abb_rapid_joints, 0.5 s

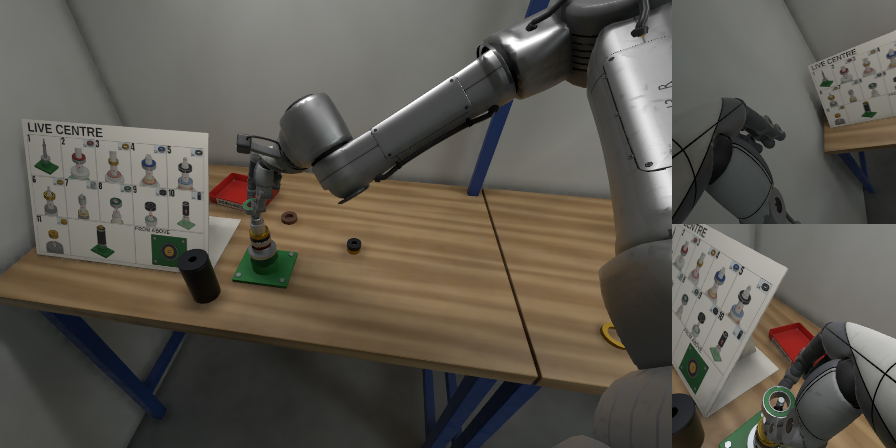R joints 104 58 -111 123 43 -41 123, 637 -48 181, 0 39 -92, 100 0 0, 17, tips 15 27 134, 17 73 135, 7 48 68, -11 46 60. L joints 16 108 30 104 106 -94 26, 460 524 500, 0 0 -100, -100 0 0, 104, tips 9 10 133, 25 -112 135, 7 -113 135, -11 -113 131. Torso joints 711. Base. Head -20 41. Camera 134 -27 557, 70 -26 -66, -34 -94 0
T_ROB_R: MoveAbsJ [104.4,58.2,-111.5,123.0,42.7,-40.8,123.0], vmax, fine, tool0;
T_ROB_R: g_MoveTo 17.0;
T_ROB_R: Set_thumb [14.7,27.2,133.9];
T_ROB_R: Set_index [16.7,72.6,135.3];
T_ROB_R: Set_middle [7.1,48.3,68.0];
T_ROB_R: Set_ring [-10.7,46.3,60.1];
T_ROB_L: MoveAbsJ [16.1,107.9,30.0,103.7,105.7,-93.9,26.1], vmax, fine, tool0;
T_ROB_L: g_MoveTo 103.7;
T_ROB_L: Set_thumb [8.8,9.9,133.1];
T_ROB_L: Set_index [24.9,-112.5,134.8];
T_ROB_L: Set_middle [6.5,-112.6,135.3];
T_ROB_L: Set_ring [-11.4,-113.2,131.3];
Set_torso [710.9];
Set_base [0.0,0.0,0.0];
Set_head [-20.1,41.5];

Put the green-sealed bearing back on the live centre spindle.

T_ROB_R: MoveAbsJ [102.1,57.8,-111.0,122.8,40.2,-41.3,124.0], vmax, fine, tool0;
T_ROB_R: g_MoveTo 2.0;
T_ROB_R: Set_thumb [15.7,45.2,128.9];
T_ROB_R: Set_index [18.9,56.1,130.5];
T_ROB_R: Set_middle [7.1,47.9,68.5];
T_ROB_R: Set_ring [-10.6,45.5,60.7];
Set_base [0.0,-0.1,0.0];
